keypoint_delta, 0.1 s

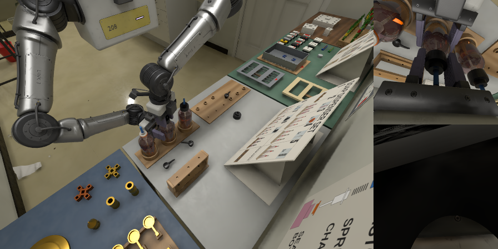R -97 539 404, 85 0 -52, 52 0 85, 55. L -95 467 403, 0 100 0, 48 0 87, 34. Base. Camera 608, -3 78 63, 100 3 0

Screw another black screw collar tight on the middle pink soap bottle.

R500500500506501508496501491 L500500499492501465509501537 B500500500
